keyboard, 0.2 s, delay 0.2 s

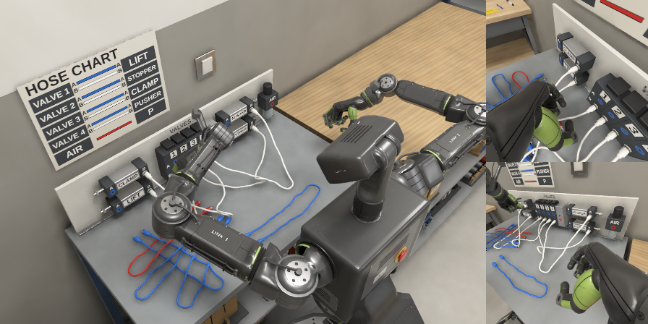R 275 965 1124, -36 74 -57, -84 0 54, 14, tips 17 26 106, 17 67 108, 6 44 74, -10 40 66, -21 39 60. L -207 980 993, -8 83 55, 85 -23 48, 14, tips 17 -26 107, 17 -68 108, 7 -44 74, -10 -41 66, -21 -39 60. Base. Camera 1147, -3 70 72, 100 4 0

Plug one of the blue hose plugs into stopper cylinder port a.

L> f16 w10 q3
